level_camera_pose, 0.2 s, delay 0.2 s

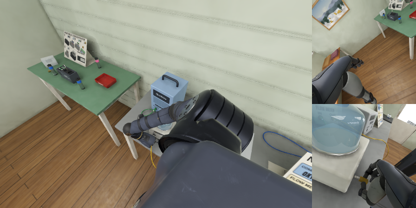R -25 815 363, 13 96 26, 90 0 -44, 2, tips 18 34 106, 18 57 108, 6 45 63, -10 43 56, -22 42 51. L -438 272 -60, 0 100 0, 85 0 -53, 96, tips 15 12 123, 21 -106 124, 4 -106 125, -13 -107 122, -28 -104 102. Base. Head -58 50. Camera 845, 0 77 64, 100 0 0
R494704341513596526590500456002t500500500i500500500m500500500r500500500l500500500 L391568235500600500585500447096t500500500i500500500m500500500r500500500l500500500 B500500500 E500500

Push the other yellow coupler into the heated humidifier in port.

R494704342513596526590500456000t502513493i503486492m500499501l501499501 E501500
